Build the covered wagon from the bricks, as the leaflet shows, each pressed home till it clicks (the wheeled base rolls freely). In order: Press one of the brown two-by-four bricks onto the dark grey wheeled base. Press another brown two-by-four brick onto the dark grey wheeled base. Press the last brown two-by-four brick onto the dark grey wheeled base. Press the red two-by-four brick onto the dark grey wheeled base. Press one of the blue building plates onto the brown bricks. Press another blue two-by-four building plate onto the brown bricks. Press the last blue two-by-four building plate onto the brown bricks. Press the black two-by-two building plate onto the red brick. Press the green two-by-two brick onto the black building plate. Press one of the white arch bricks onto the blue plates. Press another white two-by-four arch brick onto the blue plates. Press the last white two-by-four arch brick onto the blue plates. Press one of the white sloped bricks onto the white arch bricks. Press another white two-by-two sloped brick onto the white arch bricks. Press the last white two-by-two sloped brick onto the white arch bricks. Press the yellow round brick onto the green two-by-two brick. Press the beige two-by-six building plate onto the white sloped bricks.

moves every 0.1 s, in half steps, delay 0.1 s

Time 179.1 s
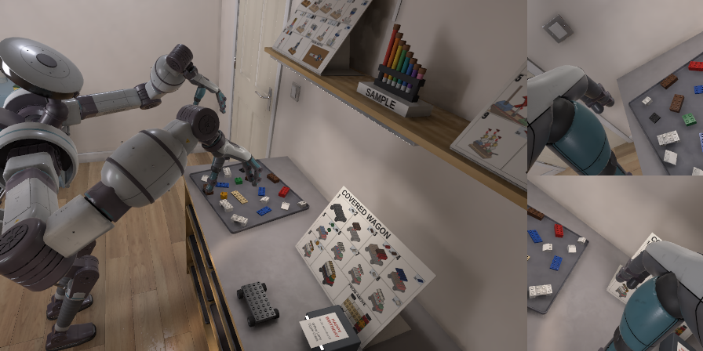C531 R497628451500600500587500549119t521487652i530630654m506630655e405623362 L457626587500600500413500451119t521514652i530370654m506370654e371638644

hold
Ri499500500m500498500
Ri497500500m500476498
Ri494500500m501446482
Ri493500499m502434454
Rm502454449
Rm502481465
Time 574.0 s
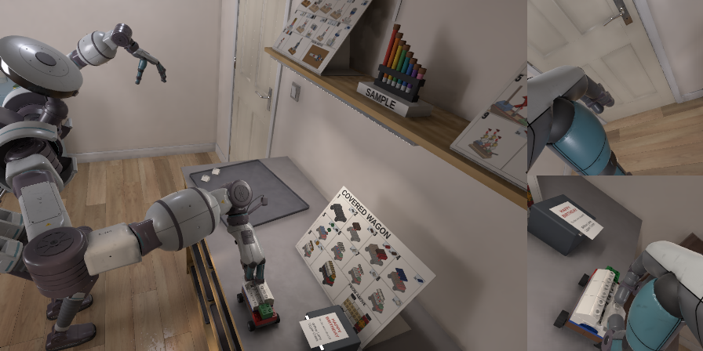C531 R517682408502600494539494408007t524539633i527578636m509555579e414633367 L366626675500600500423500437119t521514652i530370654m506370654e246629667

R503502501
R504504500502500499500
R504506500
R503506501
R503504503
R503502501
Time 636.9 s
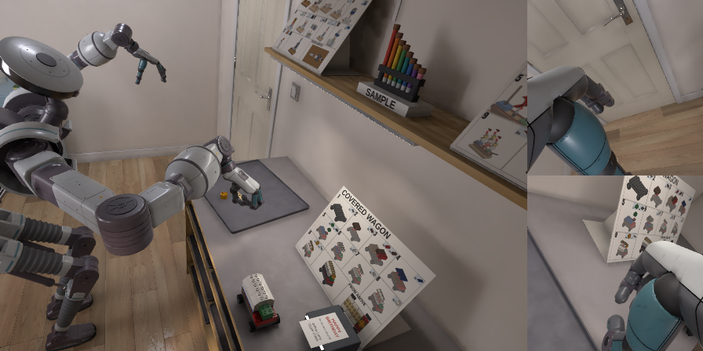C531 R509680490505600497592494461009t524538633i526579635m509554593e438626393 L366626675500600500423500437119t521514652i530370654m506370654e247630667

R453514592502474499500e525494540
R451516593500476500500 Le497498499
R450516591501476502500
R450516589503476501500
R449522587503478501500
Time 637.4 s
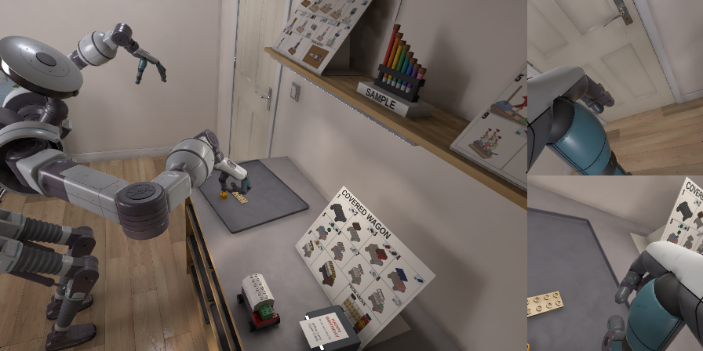C531 R496684515505600498598495483009t524538633i526579635m509554593e445624405 L366626675500600500423500437119t521514652i530370654m506370654e247630667

R455522585500482500500
R459526579500484500500e526504559
R465534562501488502500e519506546
R478542540503490501500e513514529 Le500502500
R489546521e507518514
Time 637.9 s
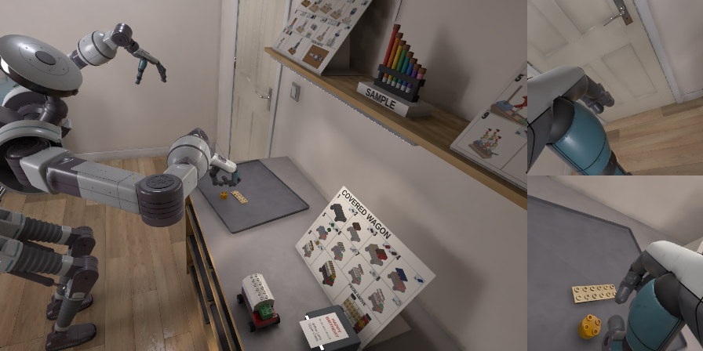C531 R485691535505600499600495498009t524538633i526579635m509554593e452626419 L366626675500600500423500437119t521514652i530370654m506370654e247629667

R496542508502496499500
R501526502
R499518498
R500508500
R500504500
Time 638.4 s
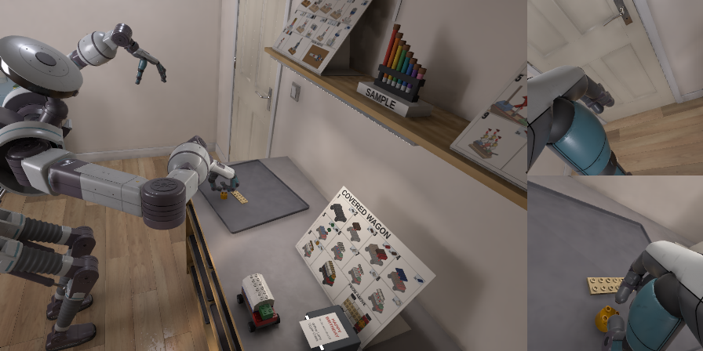C531 R484699537505600500600495500009t524538633i526579635m509554593e453630421 L366626675500600500423500437119t521514652i530370654m506370654e247629667

hold
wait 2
R500502500
R497506499
R497508499
R499506498
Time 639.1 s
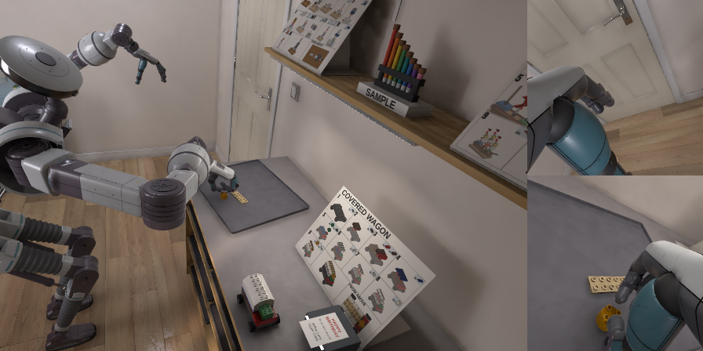C531 R484700537505600500600495500009t524538633i526579635m509554593e453631421 L366626675500600500423500437119t521514652i530370654m506370654e247629667

R499504498498502501500
R499504498
R502504499500500500500
R502504499
R500504500
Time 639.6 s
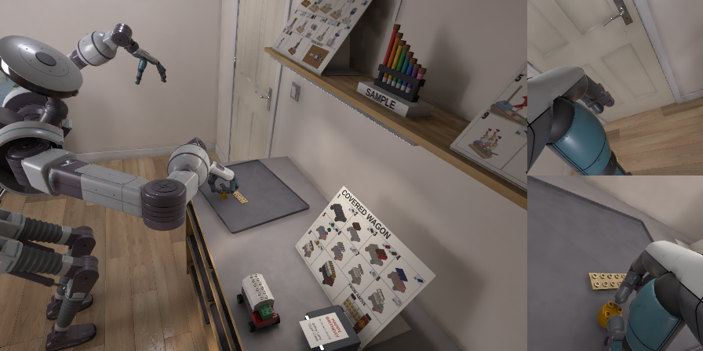C531 R484701536505600500600495500009t524538633i526579635m509554593e454631422 L366627675500600500423500437119t521514652i530370654m506370654e247629667

R498504501
R498504501
R500504500
hold
R500502500
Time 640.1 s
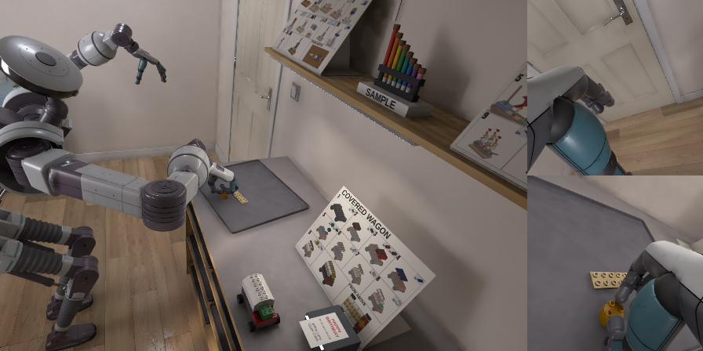C531 R484702536505600500600495500009t524538633i526579635m509554593e454632422 L366626675500600500423500437119t521514652i530370654m506370654e247629667

R500504500
R500506500
R500506500
R500500500
hold
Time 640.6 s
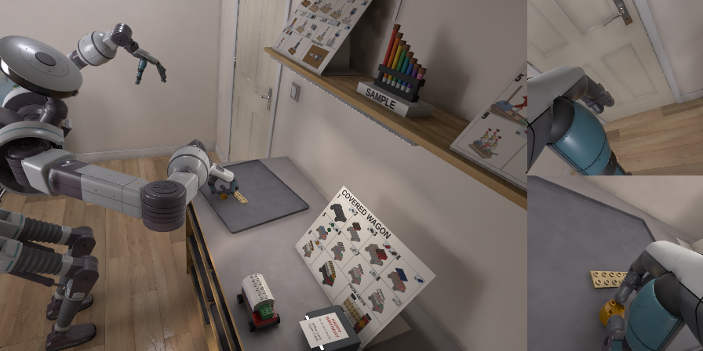C531 R484703536505600500600495500009t524538633i526579635m509554593e454632422 L366626675500600500423500437119t521514652i530370654m506370654e247629667

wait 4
Rt500502500i500498500
Rt500505500i501495500
R500502500
Rt500501499i500499499
Rt500503498i500496498m500500498
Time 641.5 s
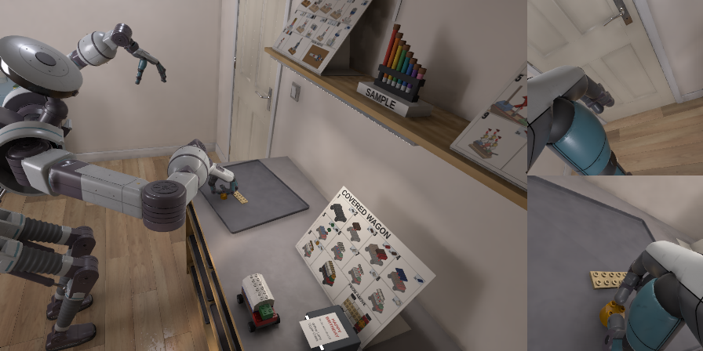C531 R484703536505600500600495500006t524540634i526577636m509554593e454632422 L366626675500600500423500437119t521514652i530370654m506370654e247629667

Rt501505497i501494497m500499496
Rt501504498i501495498
Rt501505498m500500496
Rt500503499i500497499m500500496
R500502500m500500496
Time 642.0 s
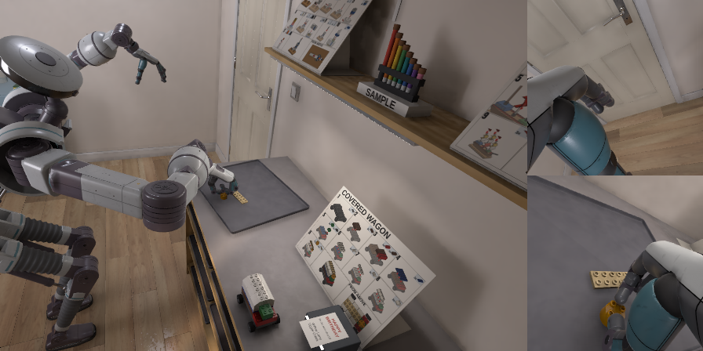C531 R484703536505600500600495500006t524539633i526577635m509554588e454632422 L366626675500600500423500437119t521514652i530370654m506370654e247629667

Rm500500496
Rt501504498i501496498m500500496
Rt501505498i501495498m500500496
Rt501506498m500501497
Ri501494498m500501498
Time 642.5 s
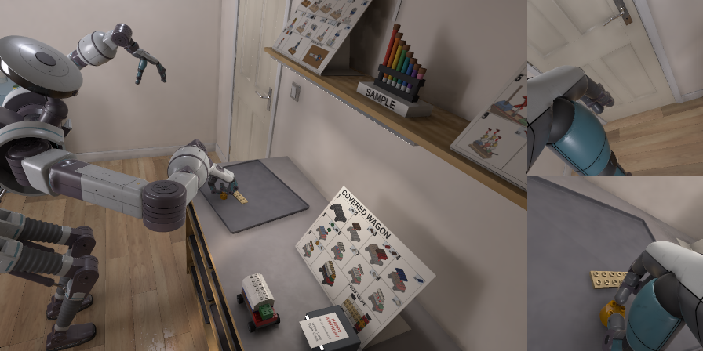C531 R484703536505600500600495500006t524539633i526577635m509554581e454632422 L366626675500600500423500437119t521514652i530370654m506370654e247629667

R500500500i501494497m500501498
R500498500
R500496500t501505498i501495498m500501499
R502492499t500503499i500497499
R502490499m500500501
R500490500m500499502
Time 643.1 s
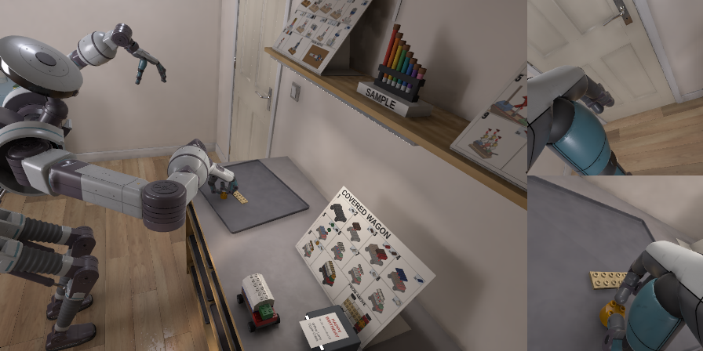C531 R484702536505600500600495500007t524540633i526577635m509556579e453632421 L366627675500600500423500437119t521514652i530370654m506370654e247629667

R500492500t500502499
Rm500500502
hold
hold
R500494500
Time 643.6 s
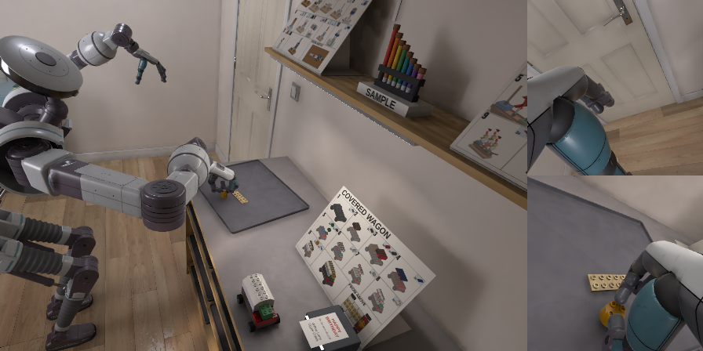C531 R484701536505600500600495500007t524539633i526577635m509555581e453632421 L366626675500600500423500437119t521514652i530370654m506370654e247629667

R500486500
R500476500
R500468500
R502458495e496478495
R508452486
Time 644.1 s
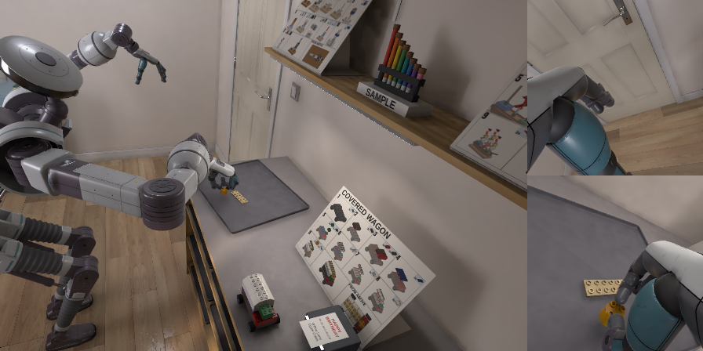C531 R484695536505600500600495500007t524539633i526577635m509555582e453630421 L366626675500600500423500437119t521514652i530370654m506370654e247629667

R517450470500498500500
R528456454500496500500
R537466433500496500500e469492433
R543476420500496500500e462496420
R544482411500494500500e454502417 Le503502501
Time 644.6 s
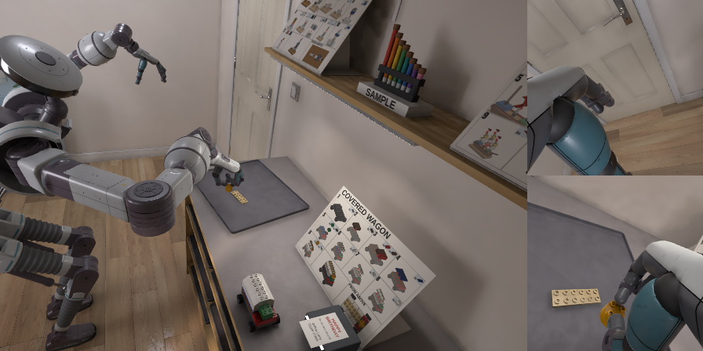C531 R491683524506600500600494502007t524539633i526577635m509555582e448626410 L366626675500600500423500437119t521514652i530370654m506370654e246629667

R545486407501494502500t500503499e450508416
R547480408502494499500t501504498i501497498m500500499
R546488406500494500500i501496498m500500498
R545484409500492500500t501505498i501495498
R542484410500492500500t500506498
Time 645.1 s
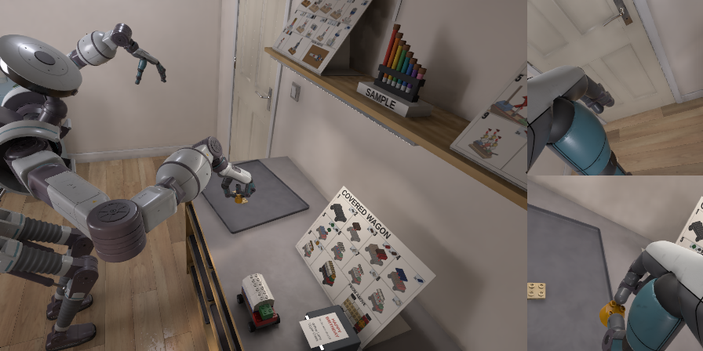C531 R503679499505600500600495508007t524539633i527577635m509555580e436628389 L366626674500600500423500437119t521514652i530370654m506370654e246629667

R540484411499492498500t500507497i501494497m500500499
R541484408499492498500
R540484406502492499500i501493497
R539486403502492499500
R536488401500492500500
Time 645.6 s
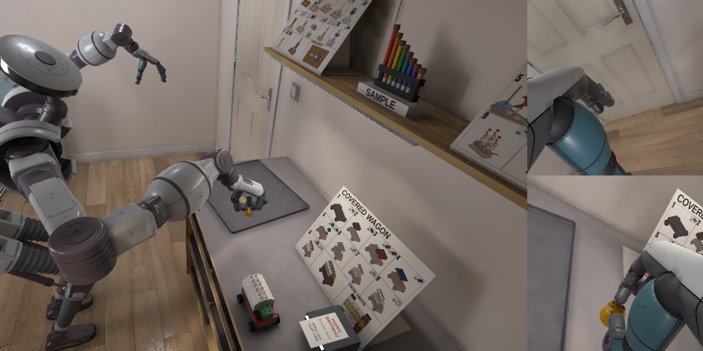C531 R514675475505600501599495516006t524540633i526577635m509555579e422631375 L366626675500600500423500437119t521514652i530370654m506370654e246629667

R532490401500492500500
R528492402500494500500
R526492403499494498500
R524492404499492498500
R524492402500492500500
